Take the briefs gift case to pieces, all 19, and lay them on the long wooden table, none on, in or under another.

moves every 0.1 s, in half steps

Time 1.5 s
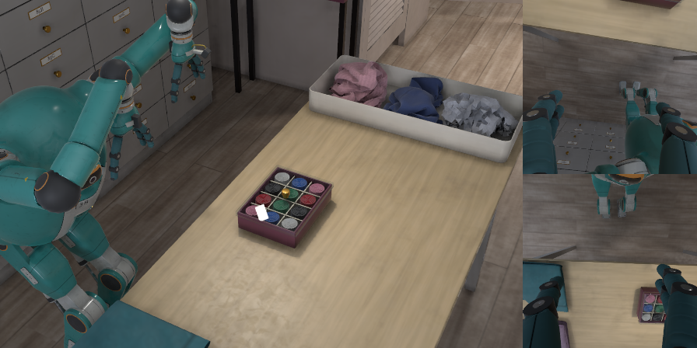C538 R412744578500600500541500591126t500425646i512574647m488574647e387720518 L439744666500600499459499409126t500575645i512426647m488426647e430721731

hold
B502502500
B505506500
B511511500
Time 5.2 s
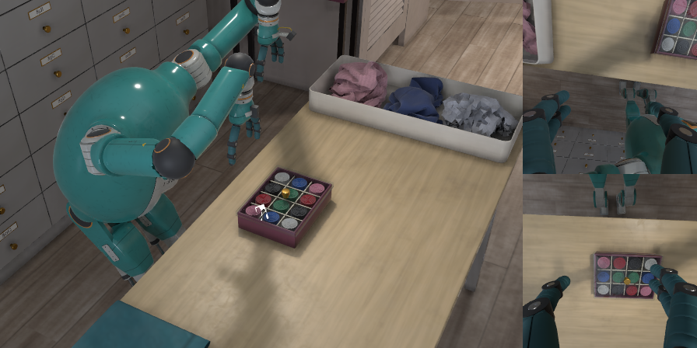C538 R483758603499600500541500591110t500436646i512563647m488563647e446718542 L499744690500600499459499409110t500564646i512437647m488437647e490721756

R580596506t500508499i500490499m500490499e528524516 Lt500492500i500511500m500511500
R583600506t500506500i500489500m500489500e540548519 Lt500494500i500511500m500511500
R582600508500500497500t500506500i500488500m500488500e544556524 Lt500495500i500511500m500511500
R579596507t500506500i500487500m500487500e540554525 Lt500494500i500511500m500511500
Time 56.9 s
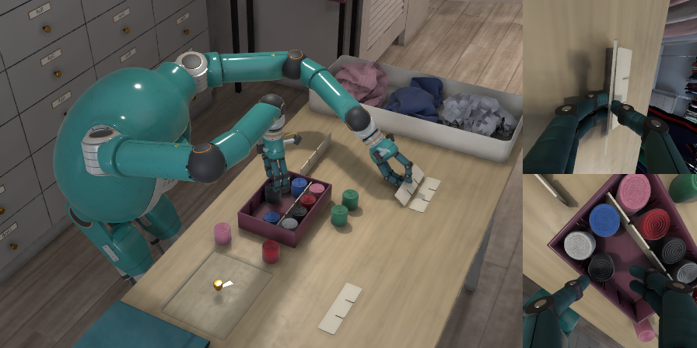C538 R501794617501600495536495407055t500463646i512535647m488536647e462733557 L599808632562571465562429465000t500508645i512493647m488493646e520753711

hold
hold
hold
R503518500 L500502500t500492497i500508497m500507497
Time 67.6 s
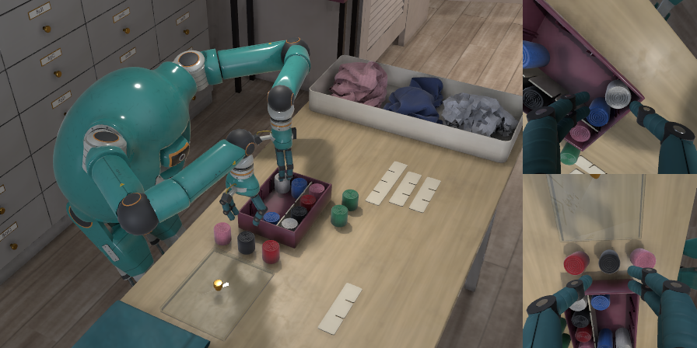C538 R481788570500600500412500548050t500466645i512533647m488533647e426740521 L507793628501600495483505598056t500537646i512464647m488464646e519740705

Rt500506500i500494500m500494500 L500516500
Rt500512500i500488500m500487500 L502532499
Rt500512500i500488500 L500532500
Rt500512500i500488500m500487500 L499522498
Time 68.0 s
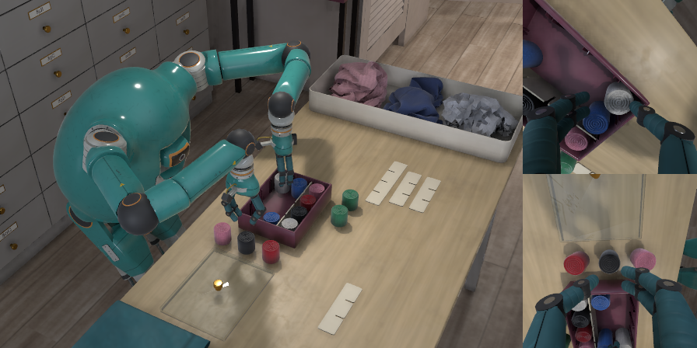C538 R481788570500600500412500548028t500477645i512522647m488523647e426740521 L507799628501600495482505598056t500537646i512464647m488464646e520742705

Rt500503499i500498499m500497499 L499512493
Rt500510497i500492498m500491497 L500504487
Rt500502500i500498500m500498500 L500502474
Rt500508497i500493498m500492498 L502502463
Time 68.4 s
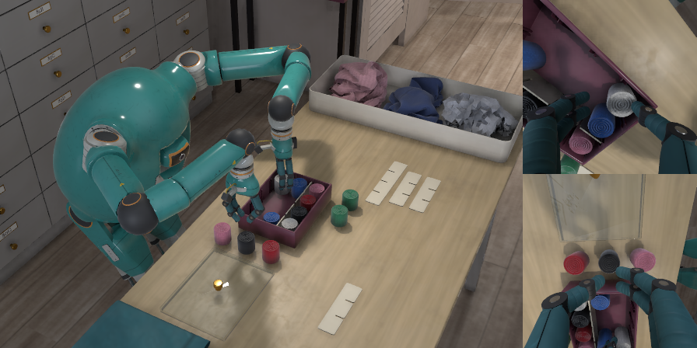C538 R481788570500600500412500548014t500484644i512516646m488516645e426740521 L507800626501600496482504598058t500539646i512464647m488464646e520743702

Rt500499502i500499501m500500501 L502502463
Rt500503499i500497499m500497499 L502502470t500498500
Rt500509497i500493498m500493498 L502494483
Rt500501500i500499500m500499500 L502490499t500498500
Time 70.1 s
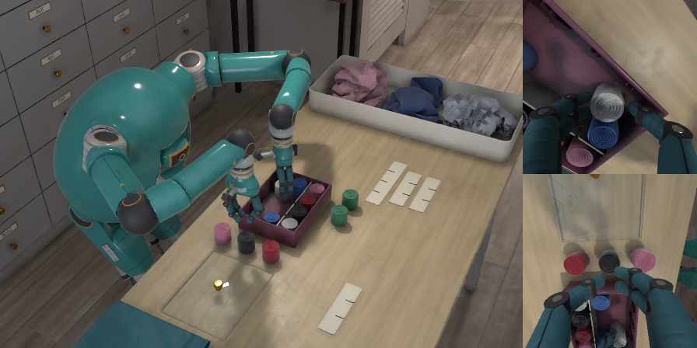C538 R481788570500600501413500548012t500485645i512514646m488514647e426740521 L507804624500600499482501598049t500533645i512467647m488468646e520746699

Lt500495500i500506500m500505500
Lt500495500i500506500m500505500
Lt500495500i500506500
Lt500501500i500501499m500505500
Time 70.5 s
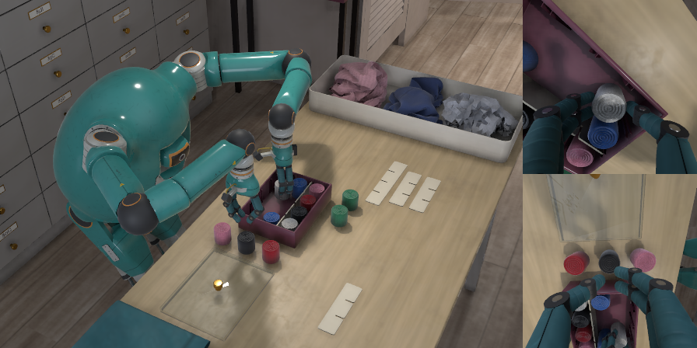C538 R481788570500600501413500548012t500485645i512514646m488514647e426740521 L507804624500600499483501598042t500530646i512471647m488471647e520746699

Lt500497499i500503499m500502500
Lt500492498i500506498m500504499
L500500500t500487497i500509498m500506498
L500494500m500507498
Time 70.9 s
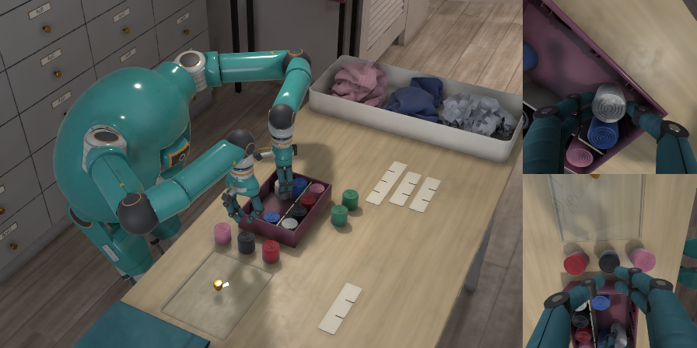C538 R481788570500600501412500548012t500485645i512514646m488514647e426740521 L507804624500600499483501598040t500529645i512472647m488472646e520746699

R504500505 L500484500i500510498m500508498
R528504526 L500458500t500489497
R557510554 L500434500
R580516577e595508561 L502416503
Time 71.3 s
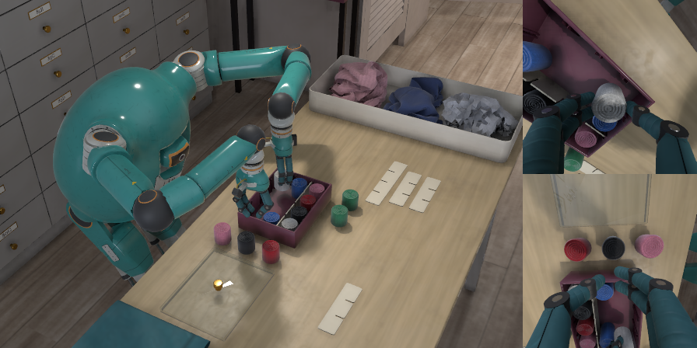C538 R489790578500600501412499548012t500485645i512514646m488514647e434741525 L507793624500600499483501598040t500529645i512472647m488472646e520742699

R591518589e599504575 L505416514500496500500
R592518593499500498500 L515444549500484500500
R590518590 L527482590500472500500
R577516577 L536506611501464502500
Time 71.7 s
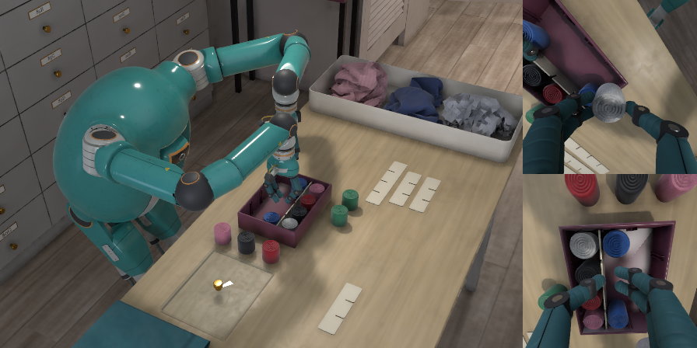C538 R509794597499600500412499548012t500485645i512514646m488514647e455743544 L512784638501600499468502595040t500529645i512472647m488472646e518736710

R557508557 L536518609501466502500e477500611
R530506530 L524544580500474500500e479508587
L512568549500484500500e486520554
L507580522
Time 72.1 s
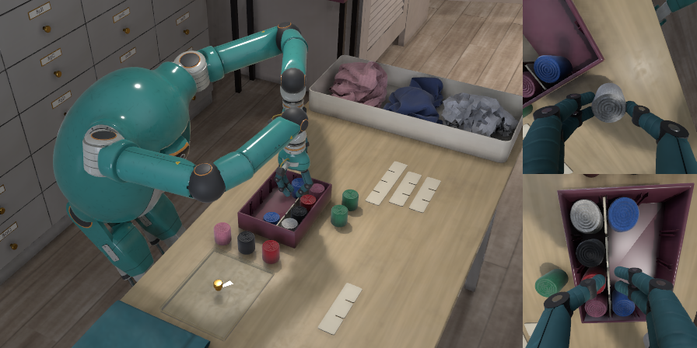C538 R515795603500600500412500548012t500485645i512514646m488514647e461744553 L516795654500600499452501588040t500529645i512472647m488472646e514738728

L503574508
L500554500
L500532500
L500514500
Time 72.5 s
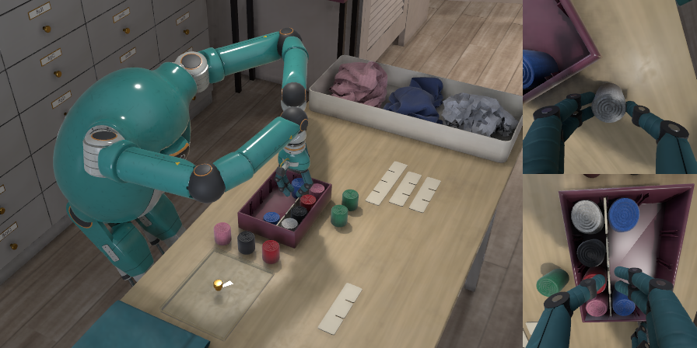C538 R515794603500600500412500548012t500485645i512514646m488514647e461744552 L516805654500600499452501588040t500529645i512472647m488472646e514743729

hold
hold
hold
R500516497 L500502500t500494499i500505499m500504499
R500532497500502500500e498510497 Lt500501500i500501500m500501500
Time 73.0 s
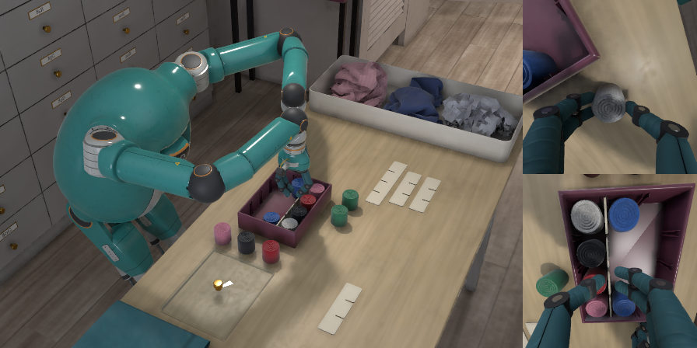C538 R515796602500600500412500548012t500485645i512514646m488514647e461745552 L516806654500600499453501588040t500529645i512472647m488472646e514744729

R500540497 Lt500502500i500498500m500498500
R502538499500500500500 L502500499t500503500i500497500m500497500
R500536500 L500494500t500503500i500496500m500496500
R501522502 L500480500t500506500i500494500m500494500
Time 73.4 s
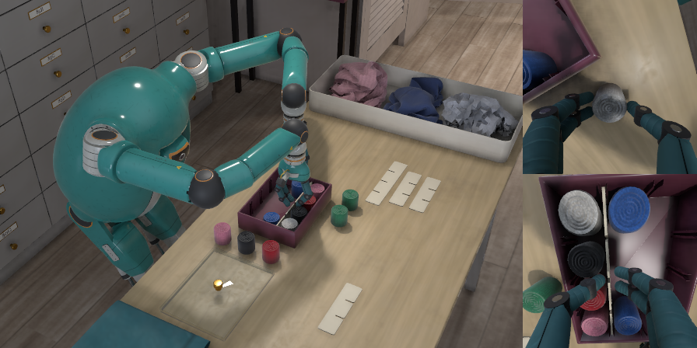C538 R515804602500600500413500549012t500485645i512514646m488514647e461749552 L516805654500600499453501588046t500532645i512469647m488470646e514743729

R500512500 L500458500t500505500
R500504500 L500440500m500496500
L500436500
L500446500
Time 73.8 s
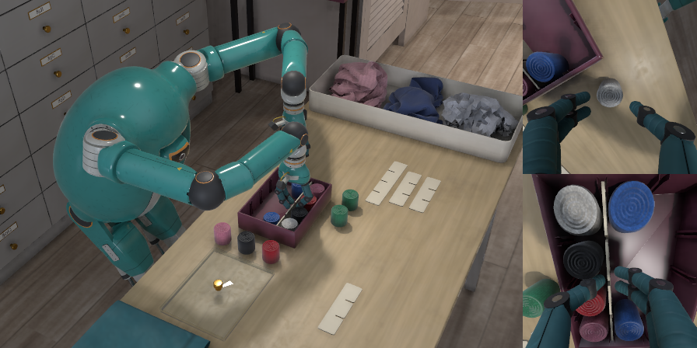C538 R515806602500600500413500549012t500485645i512514646m488514647e461750552 L516794654500600499453501588055t500537645i512465647m488465646e514738729

L500468500
Rt500499501
hold
hold
hold
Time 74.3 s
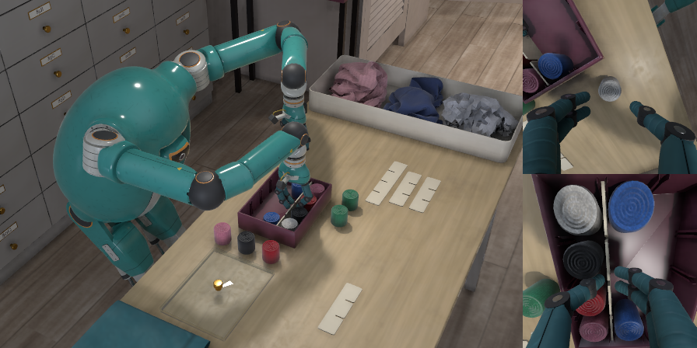C538 R515805602500600500413500549013t500484646i512514646m488514647e461750552 L516790654500600499453501588055t500537645i512464647m488465646e513737729

Rt500505500i500497500m500495500
Rt500506500i500496501
Rt500506499i500496500m500494499
Rt500506500i500495500m500494500
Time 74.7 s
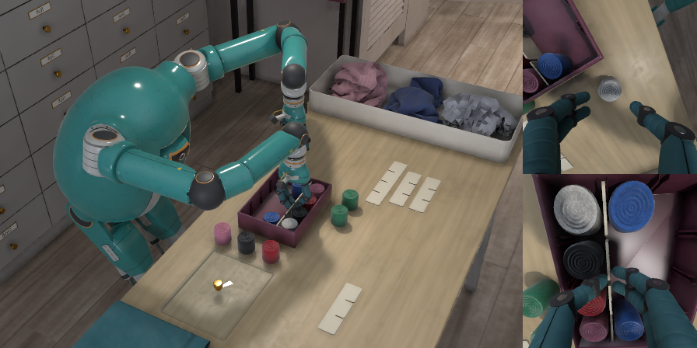C538 R515805602500600500413500549003t500489646i512511647m488509646e461750552 L516790654500600499453501588055t500537645i512464647m488465646e513737729

Rt500506500i500494500m500495500
R498488501t500501500m500496500
R498474501t500503498i500499499m500498499
R500454500t500508496i500497498m500495498
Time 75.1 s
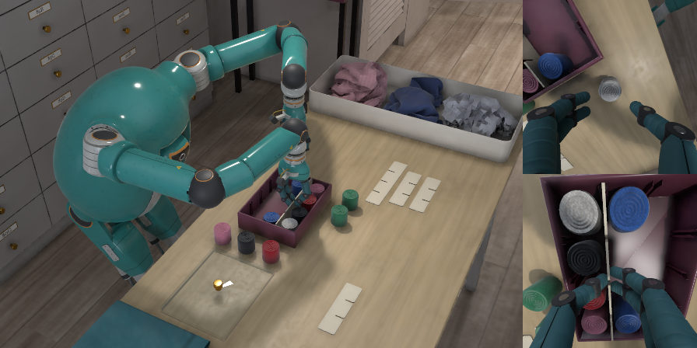C538 R515802602500600500413500549000t500490646i512508647m488507647e461748552 L516790654500600499453501588055t500537645i512464647m488465646e513737729

R499436498t500514493i500494496m500492496 L499500498500494500500
R499422498t500515493i500491496m500490495 L501500489500472500500
R500424487498500497500m500489495 L503502480499448498500
R504452444492500486500e474466467 L504502472499432498500
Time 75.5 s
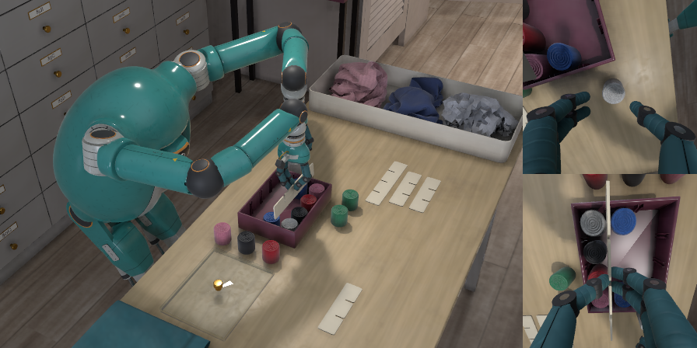C538 R515787601501600499413501549000t500492645i512508646m488507647e460741552 L517790652501600499436501576055t500537645i512464647m488465646e514737727

R507486398486500475500e450482432 L503502468500422500500e510492467
R509506374484500472500e440500422 L503502465500412500500
R509510371482500471500e435506426 L503500462499404498500
R511512373483500468500e427506428 L503502462500400497500
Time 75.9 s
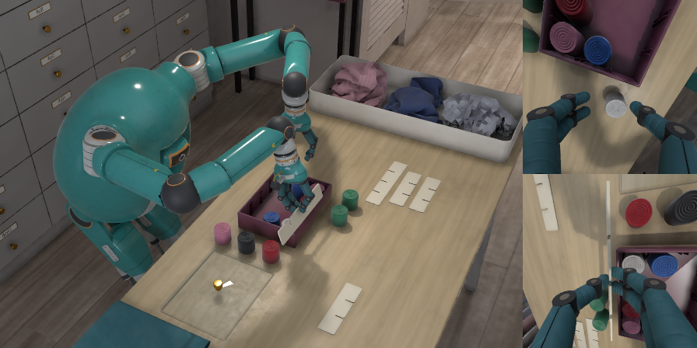C538 R517787576521597488415524547000t500492645i512508646m488507647e448739537 L518791644501600500402501522055t500537645i512464647m488465646e516736719

R509512371483500468500e423508433 L503502462500400497500
R510514369481500469500e425512442 L503504462499400498500
R511514370481500469500e421512447 L503502462499398498500
R511512373483500468500 L503502462500398497500
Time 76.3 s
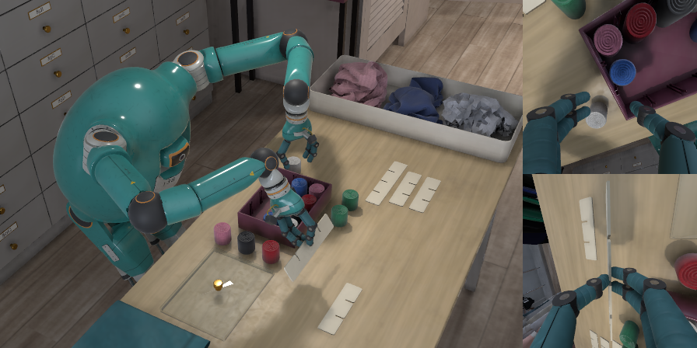C538 R520790544545585474425552541000t500492645i512508646m488507647e432741524 L518791635502600502419503441055t500537645i512464647m488465646e518735710

R509514377484500469500 L503504462500402497500
R509530387484502472500 L503504462500402500500
R508550405487502477500 L505502464500400500500
R504568444493500485500 L505502464502400499500e497490464
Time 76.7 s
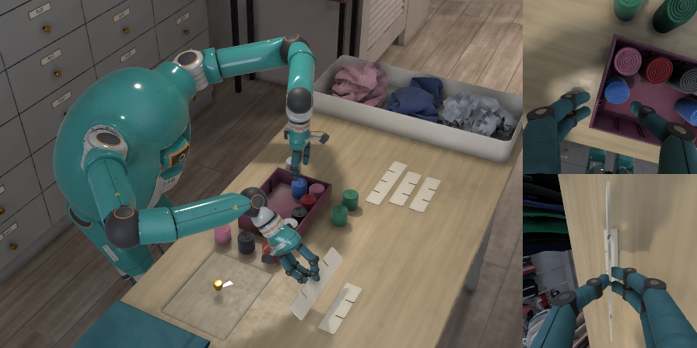C538 R522798521560572466437569536000t500492645i512508646m488507647e419746517 L519792627500600504481504402055t500537645i512464647m488465646e518735701

R502576476497500492500 L503504462500402497500e497486460
R502562496 L505504461499402498500
R501536502 L505502461500400500500
R498514501 L505502464500400500500
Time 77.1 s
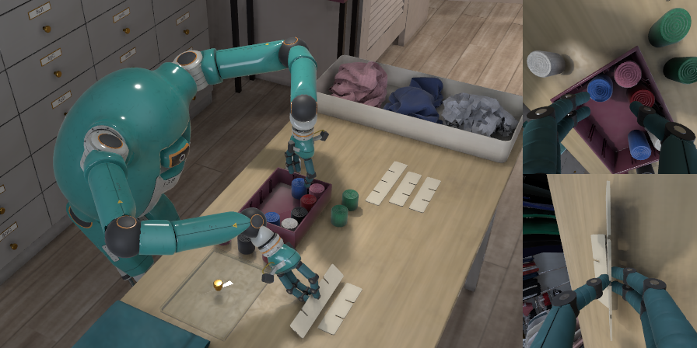C538 R522808520561571465438571535000t500492645i512508646m488507647e418753516 L520793619498600504545504411055t500537645i512464647m488465646e518733692

R498506501 L503502465500400500500
L503502465500400500500
L505504464500404500500
L504504466500416500500
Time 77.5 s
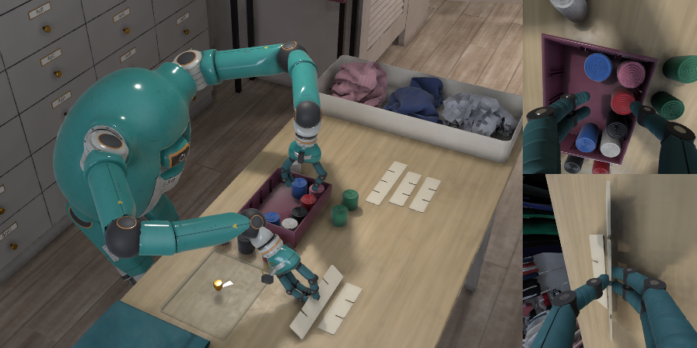C538 R522809520561571465438571535000t500492645i512508646m488507647e418753516 L521793610495600501596505472055t500537645i512464647m488465646e517733685

L502502473500428500500e493488478
L502500476500438500500e493488481
L503500480500446500500
L500504490500468500500
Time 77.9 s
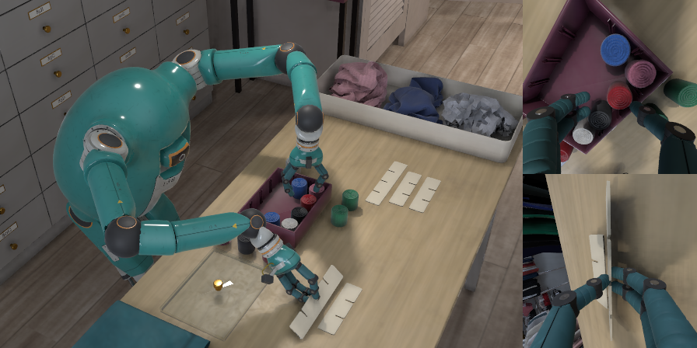C538 R522809520561571465438570535000t500492645i512508646m488507647e418753516 L522794605495600500599505516055t500537645i512464647m488465646e515731680

L502500496
L500500500500498500500
hold
L500500500
hold
Rt500512495m500489495
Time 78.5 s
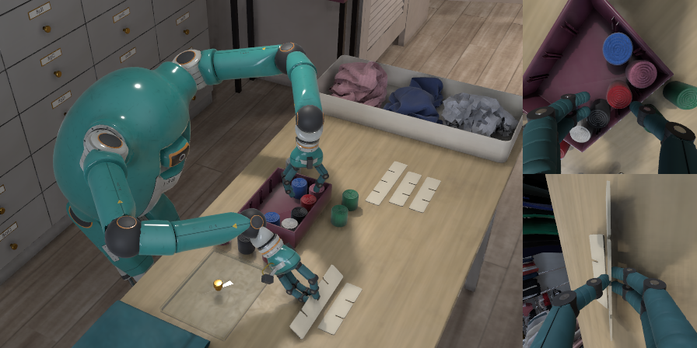C538 R522809520561571465438570535000t500492645i512508646m488507647e418753516 L522793605495600499598505518055t500537645i512464647m488465646e515731680

hold
Rt500509496i500493497m500491496 L500502500
Rt500503499i500498499m500497499 L501516502
R500502500t500499500i500501500m500501500 L502530503
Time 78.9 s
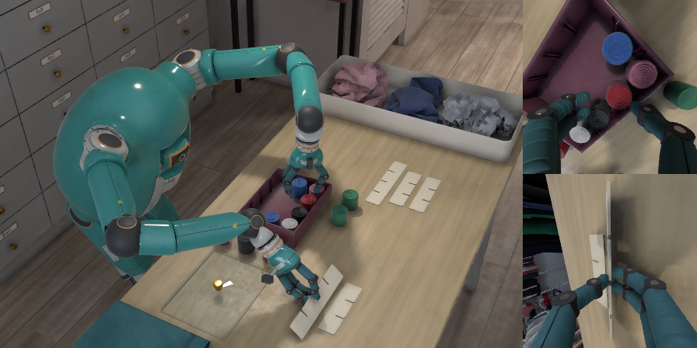C538 R522809520561571465438571535000t500492646i512508646m488507647e418753516 L522794605495600499598505518055t500537645i512464647m488465646e515732680

Rt500498500i500502500m500502500 L502530503
R500502500t500497500i500503500m500503500 L498522501
R498500501t500496500i500504500m500504500 L494512499
R494500502t500488499i500512500m500512499 L488504497
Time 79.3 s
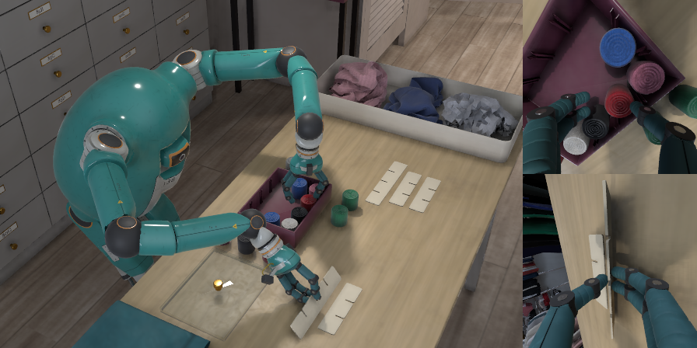C538 R522809520561571465438571535005t500489646i512511646m488510647e418753516 L522800606495600499598505518056t500537645i512464647m488465646e516734680

R491500505t500481499i500519500m500519499 L476502496
R488498507t500477500i500522500m500521500 L468502494
R479488512t500483500i500517500m500518500 L468500494t500498500
R471472515 L474500495
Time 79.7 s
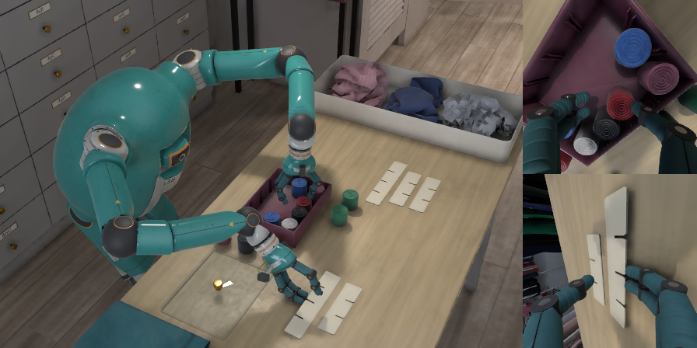C538 R520809522561571465438571535043t500469646i512530647m488528647e416752516 L517800605495600499598505518057t500539645i512464647m488465646e516733679

R468438517502504506500 L483496498
R469412519508514514500m500502500 L497490500t500498500
R461420525524536532500 L520492497499500496500
R450442531542556548500 L538502496499500493500t500500501
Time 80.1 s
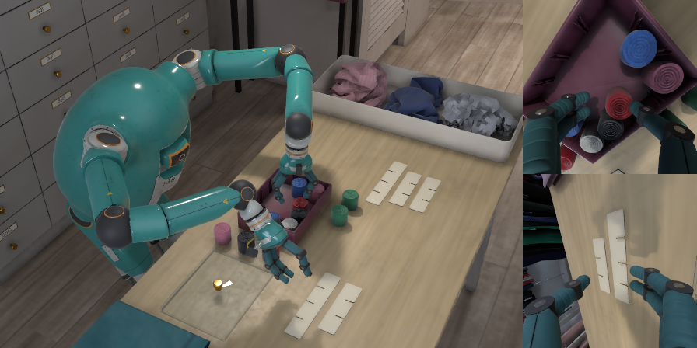C538 R511793526548580464437560549056t500463646i512536647m488536646e416744516 L516798604496600499598504518055t500536645i512464647m488465646e515733679

R449466535554564554500e565468528 L526518498501500494500t500501500
R450482531561564549500 L510528500
R458490525554554537500 L500526500
R469494516541540524500 L499520498
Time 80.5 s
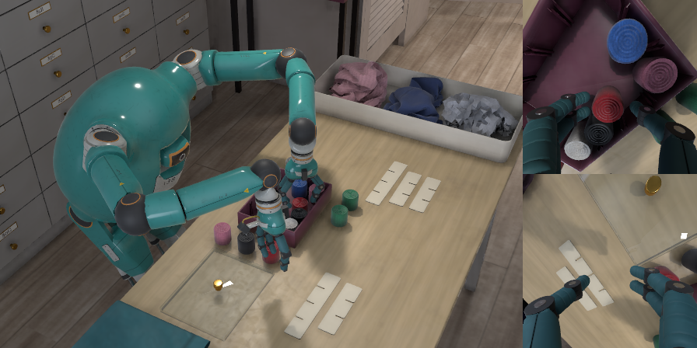C538 R501788532509599486453517586056t500463646i512536647m488536646e425740520 L519802604499600500598501518055t500537646i512464647m488465646e515735678

R483496508524522512500 L500510500
hold
R498500501501502502500
L500500500
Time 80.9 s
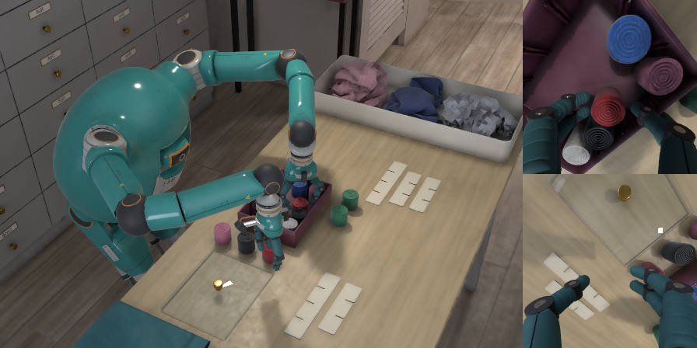C538 R497788534500600500464500593056t500463646i512536647m488536646e426740520 L519804604499600500598501518056t500537646i512464647m488465646e516735678

hold
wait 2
L501500494t500495500i500505500m500505500
L501500489
Lt500495500i500505500
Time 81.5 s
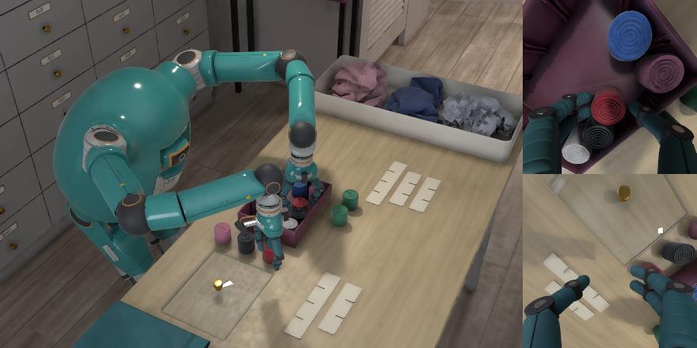C538 R497788534500600500465500594056t500463646i512536647m488536646e426740521 L519804603499600500598501518052t500535646i512466647m488466646e515736677

Lt500495500i500505500m500505500
Lt500495500i500505500m500505500
Lt500495500i500505500
Lt500499500i500501500m500499500
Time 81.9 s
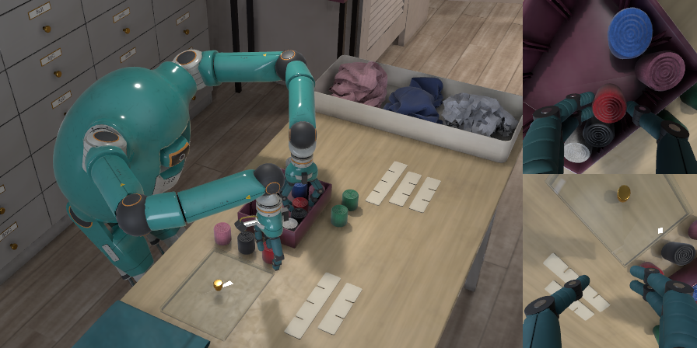C538 R497788534500600500465500594056t500463646i512536647m488536646e426740521 L520804602499600500598501518042t500530646i512471647m488471647e515736677

Lt500495499i500503499m500503500
Lt500491497i500507498m500506498
R502502503 L500498500t500488497i500509498m500509498
R510504530 L500492500
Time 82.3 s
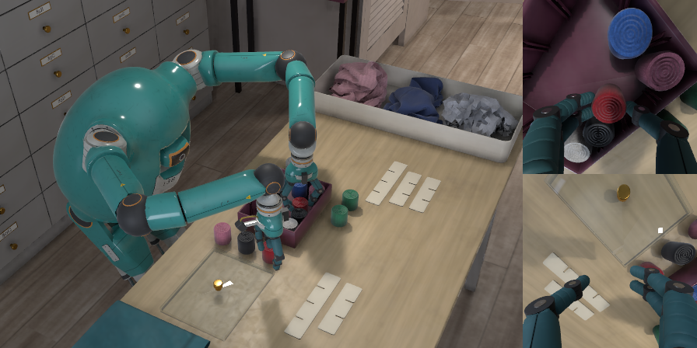C538 R498788535500600500465500594056t500463646i512536647m488536646e426740521 L519804602499600500598501518040t500529645i512472647m488472646e515736677

R519506561 L500482500i500510498m500509498
R527508588501500502500 L500458500
R531510600503500500500e554500531 L501432502
R532510607503500500500 L502414503
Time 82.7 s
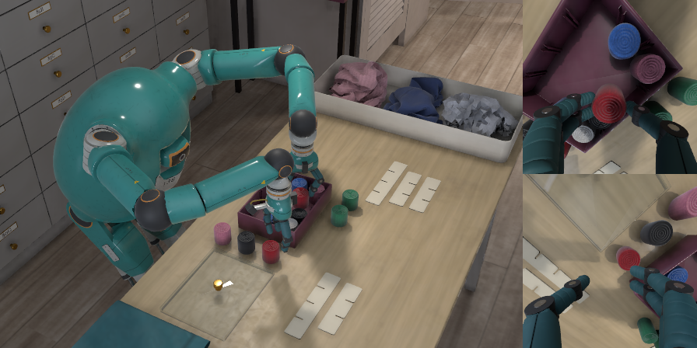C538 R504790554499600501465499594056t500463646i512536647m488536646e435741525 L520793603499600499598501518039t500529645i512472647m488472646e514731677

R533510608503500500500 L510414513
R534512610504500502500 L538444546
R533512608 L566478578
R535510607503500500500e557502557 L579500596
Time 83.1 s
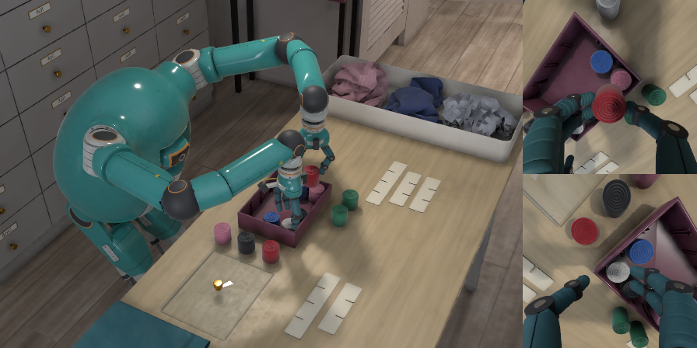C538 R511793578498600503465496594056t500463646i512536647m488536646e448743536 L530783614499600499598501518039t500529645i512472647m488472646e515726686

R531510602e554500560 L580504600
R525508582503500500500e542502551 L580506600
R517506558 L579508598
R510502530 L580508597e501506560
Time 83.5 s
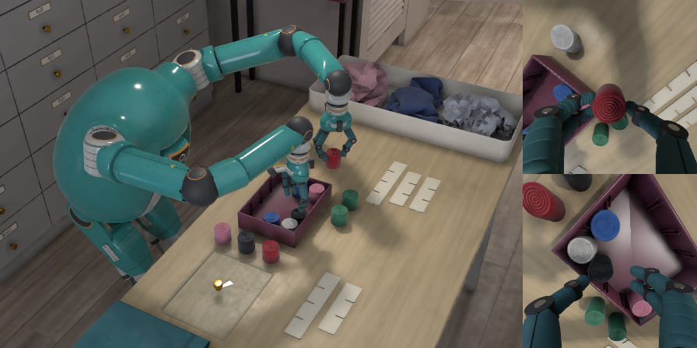C538 R516794594498600504465495593056t500463646i512536647m488536646e458743548 L547784636499600499598501517039t500529645i512472647m488472646e517728703

L577514592e499508551
L559538573e502520539
L538566549e504530528
L520578523e507530512
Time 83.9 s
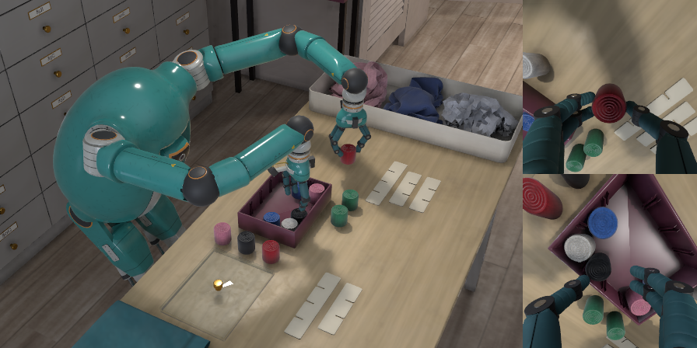C538 R516794595498600505465495593056t500463646i512536647m488536646e459743548 L559794651499600499598501518039t500529645i512472647m488472646e517732712

L506578505
L499556498
L500536500
R498500501 L500514500500500500500
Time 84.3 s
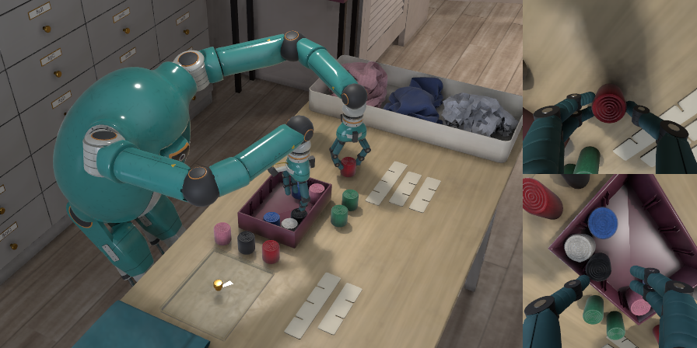C538 R516794595498600505465495593056t500463646i512536647m488536646e459743548 L559805651499600500598501518039t500529645i512472647m488472646e518738713

hold
R500500500
hold
R499500498 L500500500t500492498i500507499m500506499
R497502492 L500502500t500497500i500502500m500502500
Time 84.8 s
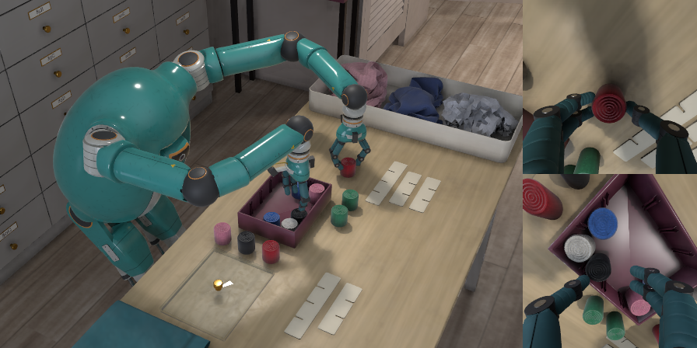C538 R516794595498600505465495593056t500463646i512536647m488536646e458743548 L559805651499600500598501518040t500529645i512472647m488472646e518738713

R495508486 Lt500501500i500499500m500499500
R495520491 Lt500502500i500498500m500498500
R498528497 Lt500503500i500497500m500497500
R500528500 L500492500t500504500i500496500m500496500
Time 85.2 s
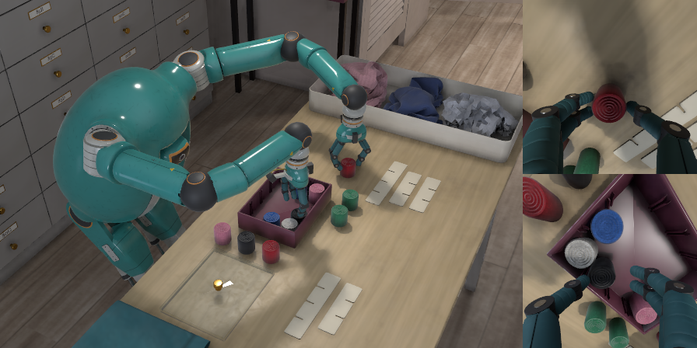C538 R515799593498600505465495593056t500463646i512536647m488536646e457746546 L559806651499600500598501518045t500532646i512469647m488470647e518738713

R500522503 L500480500t500506500i500494500m500494500
R498512507 L500452500
R496504511 L500428500500496500500
R493502521 L500426500502480499500
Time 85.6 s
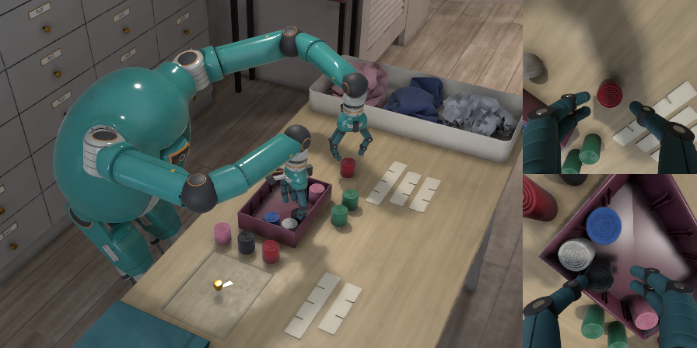C538 R515800594498600504465495594058t500461646i512536647m488536646e458747546 L559796650499600499598501519055t500537646i512464647m488465646e517734713

R490502533 L500438500502468499500
R490502536t500506500 L500464500502476499500
R491500525t500504500
R495496514 L500500500500498500500
